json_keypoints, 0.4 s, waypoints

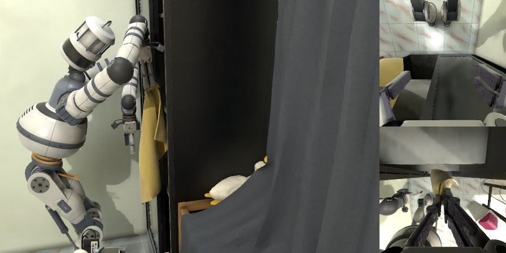R 346 -176 1082, 13 -1 -99, -2 -100 1, 4. L 279 36 723, 0 0 -100, 0 100 0, 120. Camera 113 -1760 1406, 23 92 -31, 97 -25 -1
{"right": {"points": [330.3, -175.4, 1200.8, 346.3, -164.6, 1081.8, 345.9, -188.2, 1081.9]}, "left": {"points": [279.0, 35.7, 843.0, 279.0, 105.7, 723.0, 278.9, -34.3, 723.0]}}

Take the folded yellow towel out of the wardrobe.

{"right": {"points": [327.7, -176.1, 1203.2, 341.9, -166.7, 1084.0, 346.8, -186.1, 1084.7]}, "left": {"points": [279.0, 35.8, 843.2, 279.1, 105.8, 723.2, 279.0, -34.2, 723.2]}}
